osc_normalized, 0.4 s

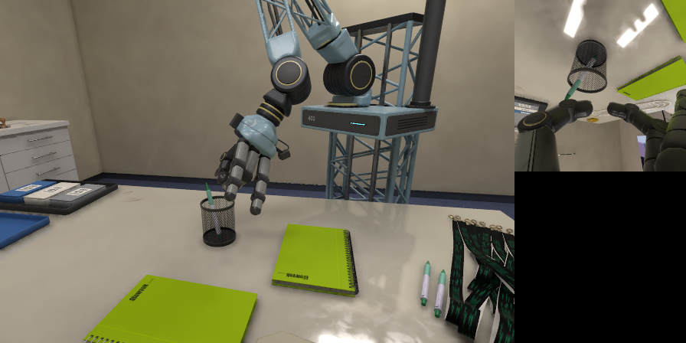R 650 165 147, 59 -13 -80, 20 98 -1, 22, tips 0 -24 158, 30 124 157, 0 21 160, -30 125 157. Camera 900 701 361, -51 -81 -30, -84 54 -2

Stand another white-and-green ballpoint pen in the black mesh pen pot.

[-0.278, 0.395, 0.365, 0.160, -0.045, -0.180, 0.71, 0.000, 0.000, 0.000, 0.000, 0.000, 0.000, 0.000, 0.000, 0.000, 0.000, 0.000, 0.000]
